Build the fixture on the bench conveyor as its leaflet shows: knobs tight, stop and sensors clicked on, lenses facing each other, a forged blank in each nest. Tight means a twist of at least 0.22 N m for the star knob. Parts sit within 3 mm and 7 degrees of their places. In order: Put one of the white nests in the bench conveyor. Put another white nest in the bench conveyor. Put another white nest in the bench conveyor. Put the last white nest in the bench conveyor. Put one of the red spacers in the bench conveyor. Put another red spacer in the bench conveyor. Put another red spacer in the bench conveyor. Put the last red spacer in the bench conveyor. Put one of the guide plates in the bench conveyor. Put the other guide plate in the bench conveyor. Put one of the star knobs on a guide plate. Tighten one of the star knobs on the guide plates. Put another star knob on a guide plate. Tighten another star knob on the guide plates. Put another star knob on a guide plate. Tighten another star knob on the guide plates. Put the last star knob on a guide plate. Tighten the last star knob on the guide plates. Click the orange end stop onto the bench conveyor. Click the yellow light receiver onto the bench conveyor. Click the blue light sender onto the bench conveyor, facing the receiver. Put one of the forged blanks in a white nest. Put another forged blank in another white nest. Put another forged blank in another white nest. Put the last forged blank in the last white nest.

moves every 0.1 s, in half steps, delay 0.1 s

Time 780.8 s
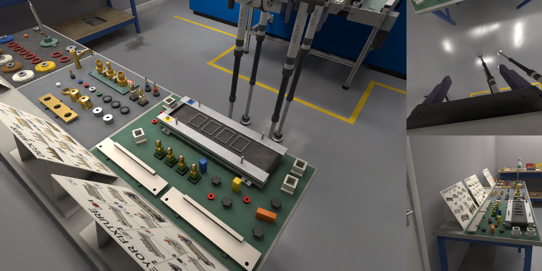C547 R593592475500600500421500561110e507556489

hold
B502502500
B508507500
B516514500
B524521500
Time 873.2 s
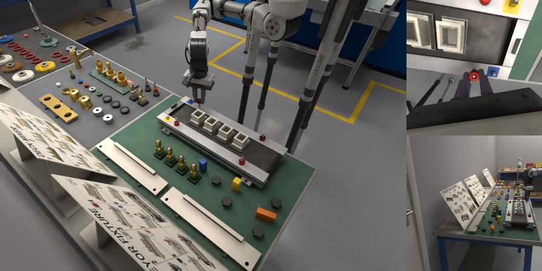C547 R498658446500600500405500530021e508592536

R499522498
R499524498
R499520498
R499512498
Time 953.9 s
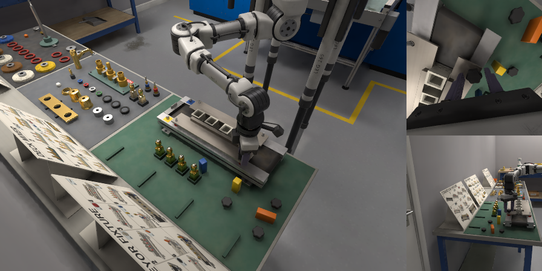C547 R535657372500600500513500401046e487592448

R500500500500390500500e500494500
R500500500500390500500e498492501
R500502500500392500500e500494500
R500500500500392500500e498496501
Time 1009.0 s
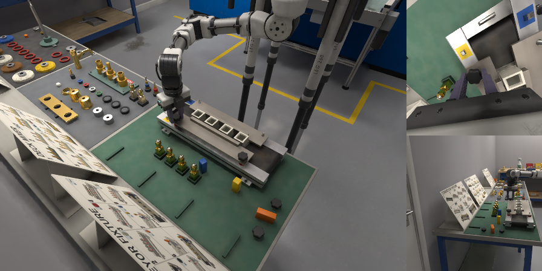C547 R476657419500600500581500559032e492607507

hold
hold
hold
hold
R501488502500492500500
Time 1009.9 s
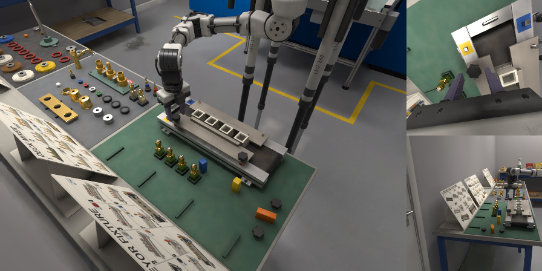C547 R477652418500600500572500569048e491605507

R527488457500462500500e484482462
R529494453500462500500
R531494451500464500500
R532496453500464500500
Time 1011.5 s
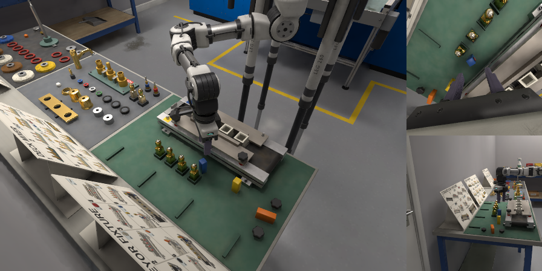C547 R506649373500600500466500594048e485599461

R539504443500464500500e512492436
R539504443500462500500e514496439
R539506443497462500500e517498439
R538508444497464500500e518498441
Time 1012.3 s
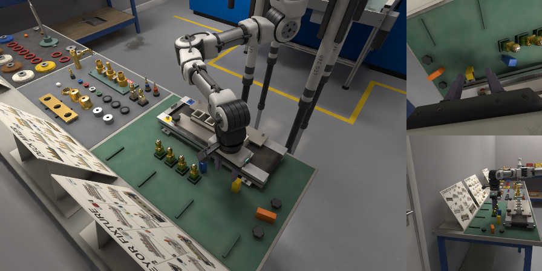C547 R522651349500600501421500562048e492597434

R538504444498464501500e530492444
R536504442497464500500e532490446
R538506441500462500500
R538508441500462500500
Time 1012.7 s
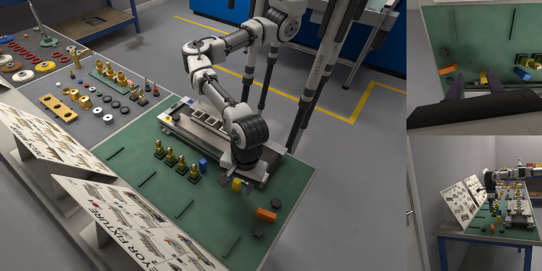C547 R529652338500600500409500542048e498596425

R536508442498464501500
R538506444498464501500
R540508444500462500500
R536520448499462498500e546500455
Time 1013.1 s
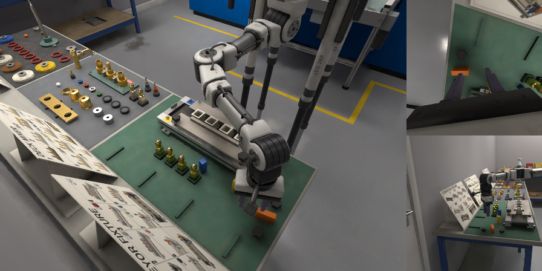C547 R537653326500600501401500515048e507597413

R527536457499466498500
R517548472498476501500
R509552486498486501500
R504542495498494501500
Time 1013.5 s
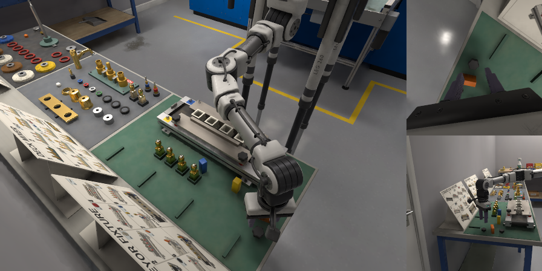C547 R542661318500600501400500493048e516599404

R502530499
R498516501
hold
R500500500
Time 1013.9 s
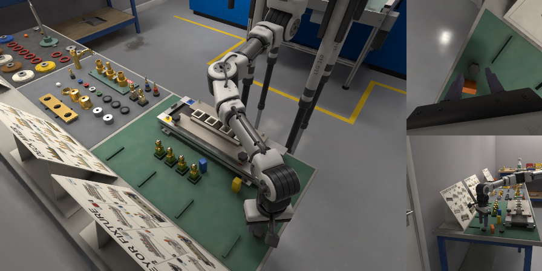C547 R542667318500600500400500491048e517602404

hold
R502502499
R500514500
R501526502
R501532502
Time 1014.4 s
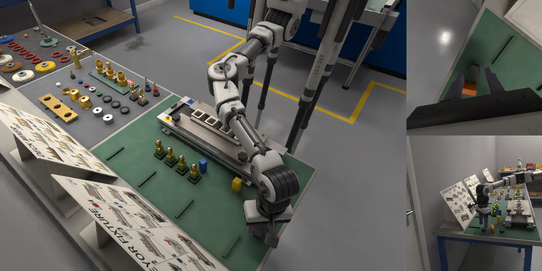C547 R543669318500600500400500491048e517603404

R503532500e504510499
R501532502e504508499
R501530502
R500520500
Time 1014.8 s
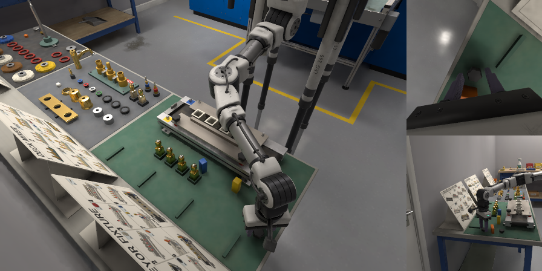C547 R543676318500600500400500491048e518606404

R500508500
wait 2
R500500500500500500460
R500500500500500500460
R500500500500500500460
hold
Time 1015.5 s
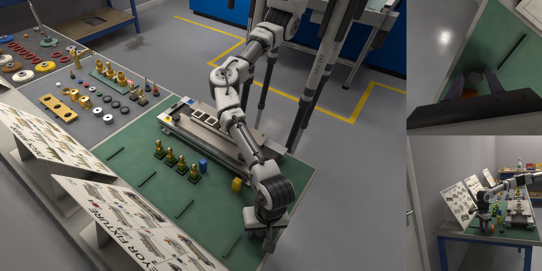C547 R543678318500600500400500491048e519607404

hold
R500500500500500500464
hold
hold
R499480498
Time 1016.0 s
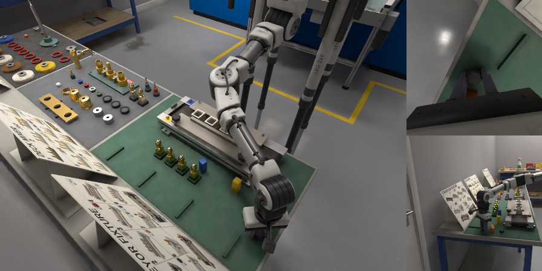C547 R543678318500600500400500491032e519607404

R499458498
R496436498
R494422499502498499500e490460500
R491418514502490499500e477456510
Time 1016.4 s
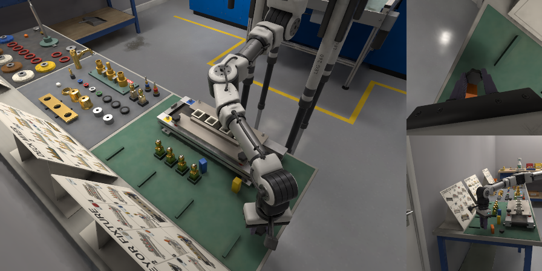C547 R543670318500600500400500491032e517604404

R487420532500480500500e462460526
R484428545500474500500e457466536
R482438552502470499500e456472541
R481462557502468499500e455484547
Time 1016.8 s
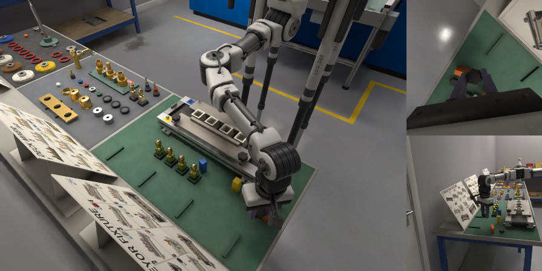C547 R540653323500600500402500479032e510595409

R478486564501464502500e454496552
R478496567500462500500e456500554
R479498569502462499500e458502557
R479498569502464499500e462502556
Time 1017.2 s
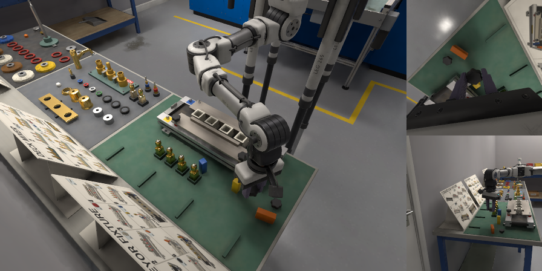C547 R536648336500600499411499454032e501593420

R480498566503464500500e465498557
R481498565503462500500
R480492563500462500500
R478490564500462500500
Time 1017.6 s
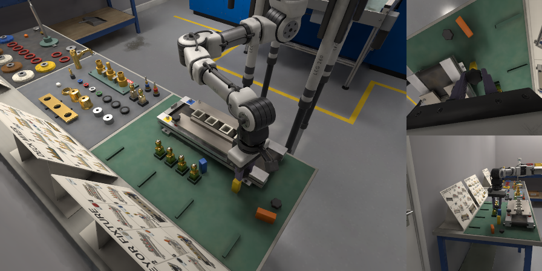C547 R532647351500600500427500432032e493593432

R478494564502462499500
R478496564502464499500e477496563
R480496566500464500500
R480498566500462500500
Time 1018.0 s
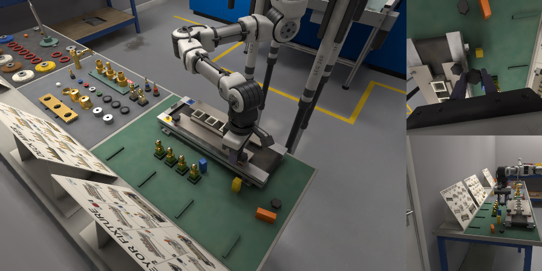C547 R527645365500600500449500414032e487593446

R480500566502462499500
R480496566503462500500
R480494566501464502500
R478496564500464500500e492494572
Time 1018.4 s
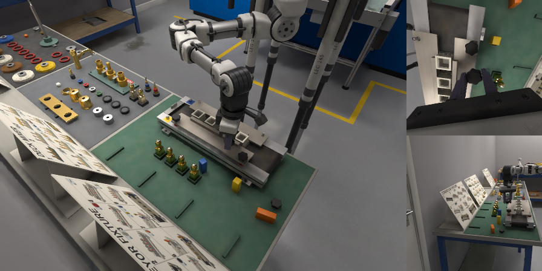C547 R523645379500600500475500403032e484593460

R476498564500462500500
R474500565500462500500
R474502565502462499500
R474502565502464499500
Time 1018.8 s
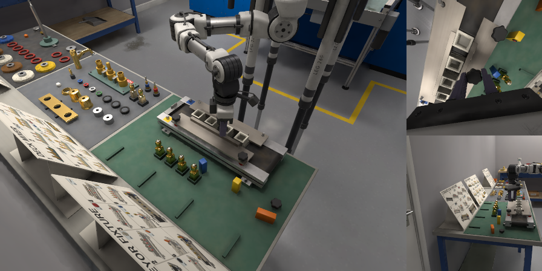C547 R518644393500600499503499400032e483593476

R476502564501464502500
R476502564500462500500e513494576
R476502564500462500500e517496575
R476502564500462500500e521502577
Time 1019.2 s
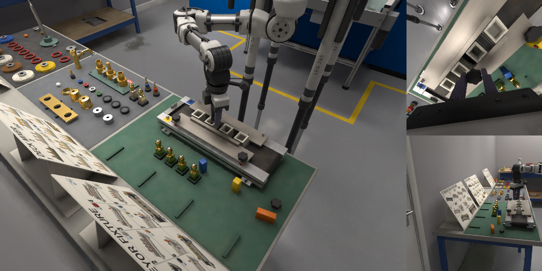C547 R513645407500600500530500405032e485594493

R477502565500462500500
R477504565502464499500
R476504564503464500500
R476502564501462502500
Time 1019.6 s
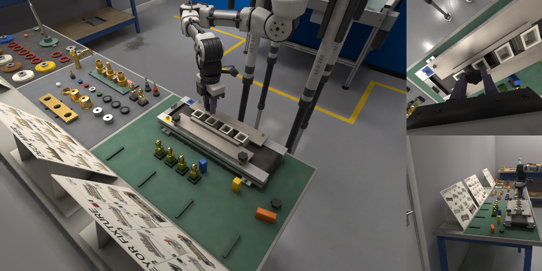C547 R507645421500600499555499417032e491595509

R475502567500462500500
R474502565500462500500
R473506563500462500500e545498566
R474514562500464500500e547500562
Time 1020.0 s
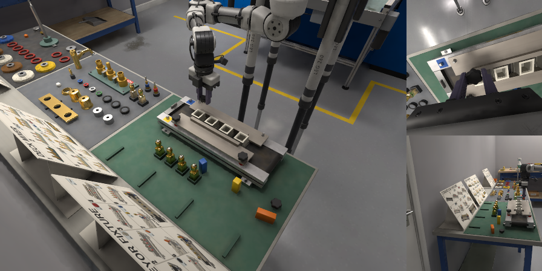C547 R502646435500600500576500435032e499596525

R479522559500468500500e547506555
R488524537501480502500
R497520512
R500512500
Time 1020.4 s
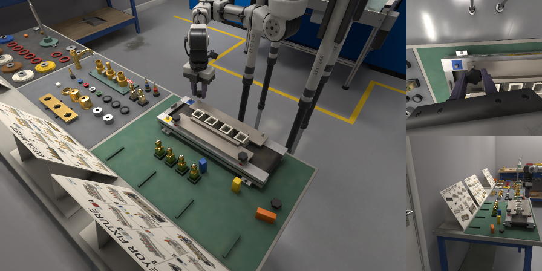C547 R498650446500600500588500453032e508597536

hold
hold
R500500500
hold
R499504498
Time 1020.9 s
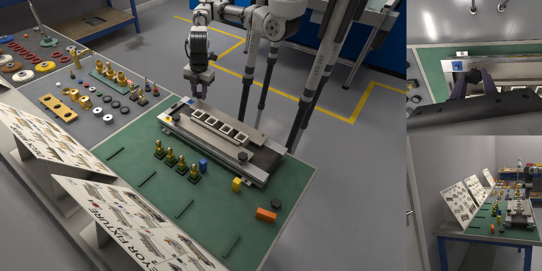C547 R498652446500600500589500454032e508597536

R499506498
R500510500
R502512499
R502512499
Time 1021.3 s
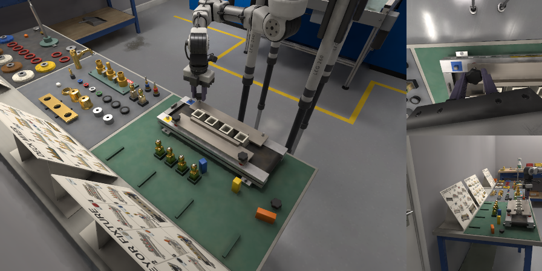C547 R498654446500600500589500454032e508598536

R500512500
R500512500
R499514498
R499510498
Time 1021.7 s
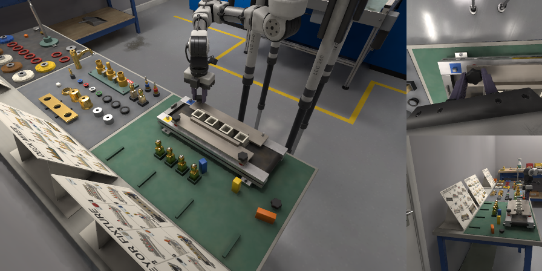C547 R498656446500600500589501454032e508599535

R500506497
hold
hold
R498504497499538498500
R498504497497580500500
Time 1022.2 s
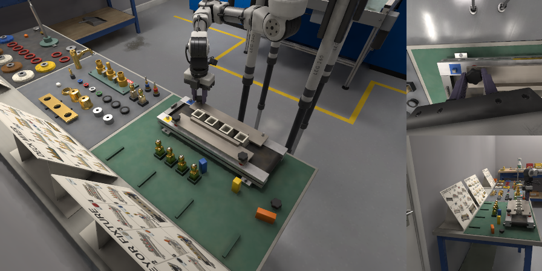C547 R498656446500600500589500454032e508600536

R498504497498598501500
R498504497500598500500
R498504497498598501500
R496504498498600501500
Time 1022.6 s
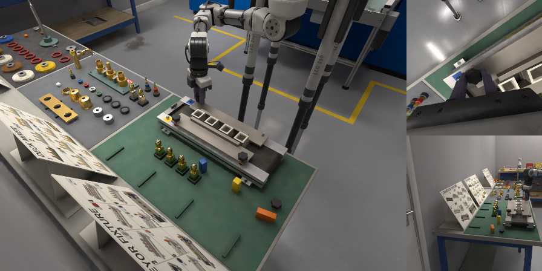C547 R498656446500600500536500407032e509605535

R496504498498600501500e504518499
R498504497498598501500e504518499
R499504498500598500500e504512499
R499506498500600500500e500486503
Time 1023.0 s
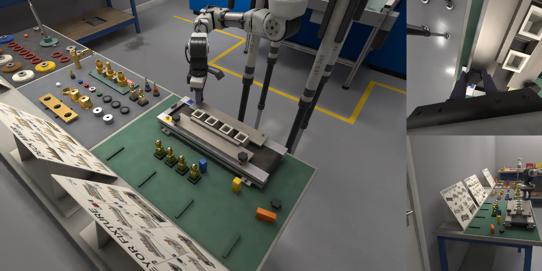C547 R498656446500600500474500403032e510608535

R499504498498600501500e500486503
R499504498500598500500e501506502
R499504498500598500500e504522499
R500504500498600501500e504514499
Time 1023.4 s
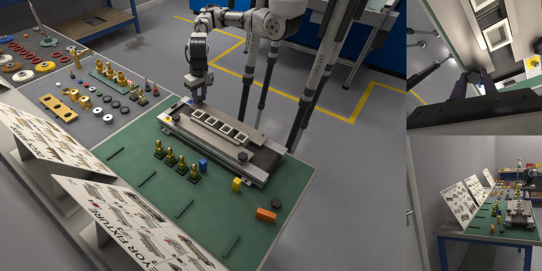C547 R498656446500600500417500445032e510607535

R500504500500600500500e498486504
R500504500500598500500e500486503
R500504500500598500500e503506500
R500504500500600500500e503520498
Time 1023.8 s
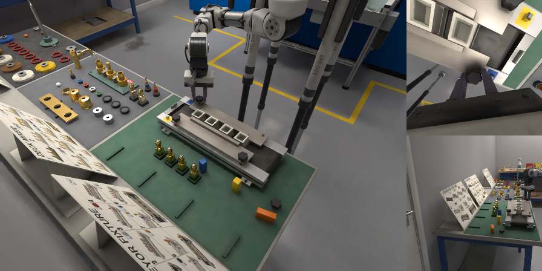C547 R498656446500600500401500514032e510606535

R502504499500600500500e500500500
R502504499500600500500e497482500
R502504499500598500500e499492498
R500502497500598500500
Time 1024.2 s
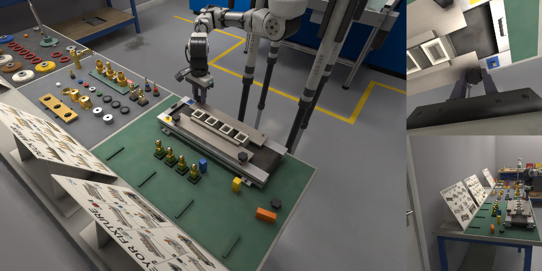C547 R498657446500600500442500582032e510606536

R500502497500598500500
R500502497500598500500e498498497
R500502497500600500500e493478500
R500502497500600500500e496492498
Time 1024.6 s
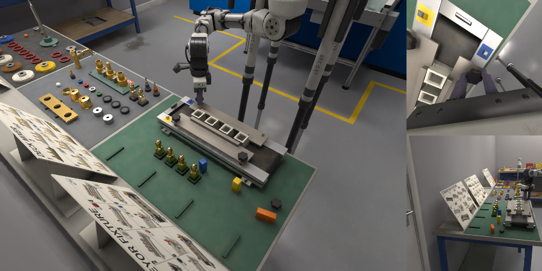C547 R498657446500600500501500600032e510608535

R500502497500598500500e501514494
R500502497500598500500e501520494
R500502497500598500500e501522494
R500502497500592500500e502524493
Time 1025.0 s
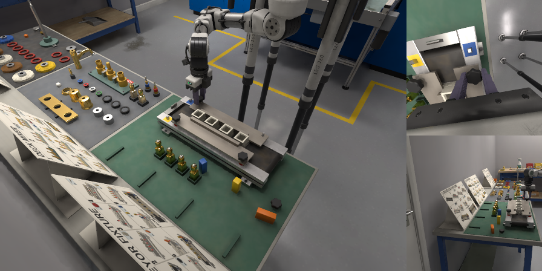C547 R498657446500600500567500574032e510609535

R500502497500558500500e502516496
R500502497499522498500e500506497
hold
R500502497500502500500
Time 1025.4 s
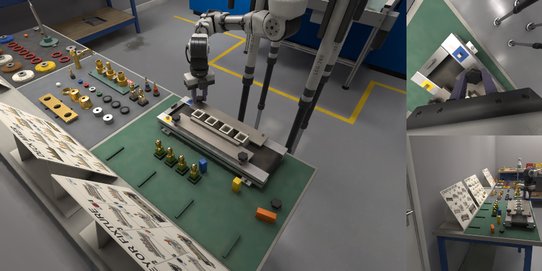C547 R498657446500600500592500539032e511612535

hold
hold
R500502497499500498514
hold
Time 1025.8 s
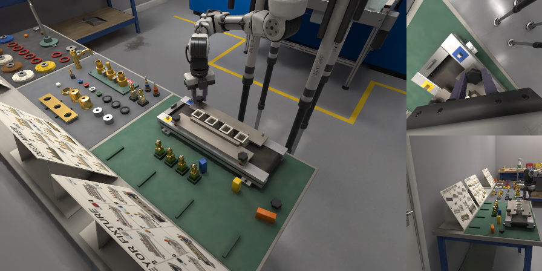C547 R498657446500600500592500538032e511612535

hold
hold
hold
hold
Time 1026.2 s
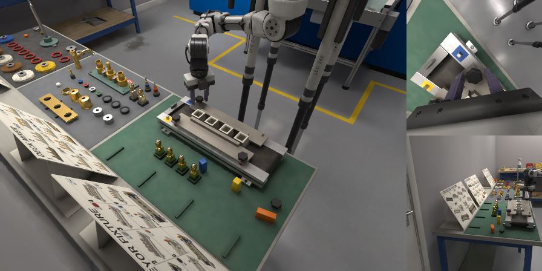C547 R498657446500600500592500538046e511612534

R500500500500492500500
R500500500500454500500
R500500500500416500500
R499500498500396500500e494472502
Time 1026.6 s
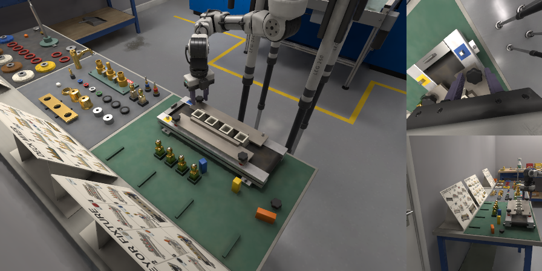C547 R498657446500600500581500558046e510612534

R499500498500392500500e494468502
R500500500500390500500e494472502
R501498502500390500500e495476504
R500498500500392500500e497478502
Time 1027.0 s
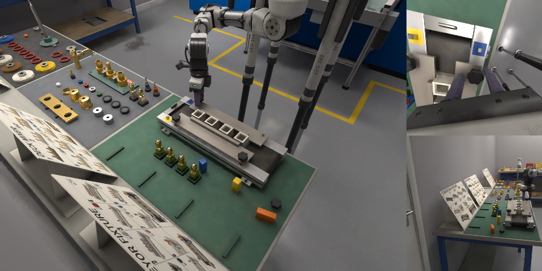C547 R498657445500600500515500599046e509606535

R498498501500392500500e498478501
R498500501500392500500e497480502
R500502500500392500500e497480502
R500500500500390500500e497480500
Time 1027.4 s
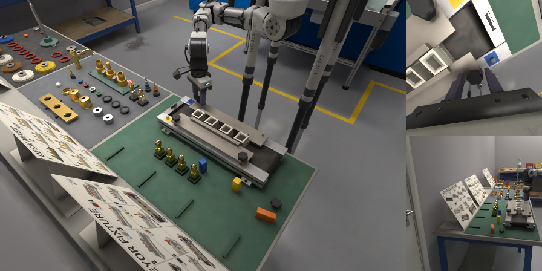C547 R498657446500600500440500580046e509601535

R500498500500390500500e498480501
R500500500500392500500e497482502
R500500500500392500500e497482500
R500498500500390500500e498484501
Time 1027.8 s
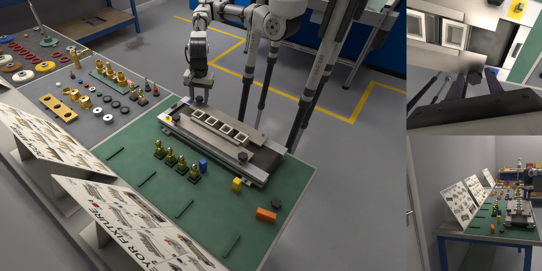C547 R498657446500600500401500512046e508597536

R498498501500390500500e498482501
R500502500500392500500e498486501
R500500500500392500500e499484498
R500500500500392500500
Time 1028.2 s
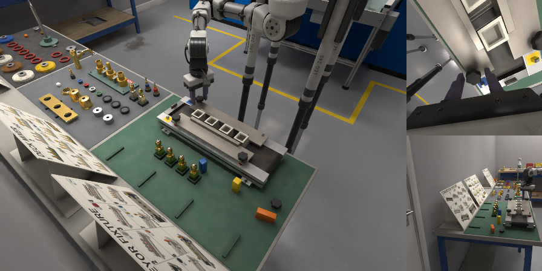C547 R498657446500600500423500436046e508594535

R500500500500392500500
R500500500500390500500
R502498499500390500500
R502500499500392500500
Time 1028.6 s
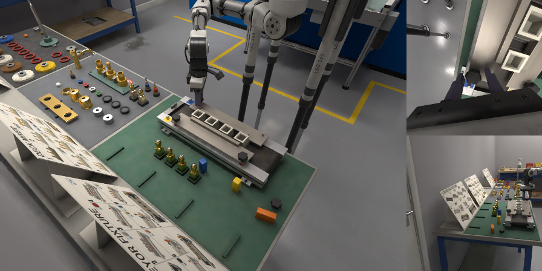C547 R498656446500600500493500400046e507591535

R500500500500392500500
R501498502500392500500e500484503
R501498502500398500500e501484502
R500500500499436498500e501490502
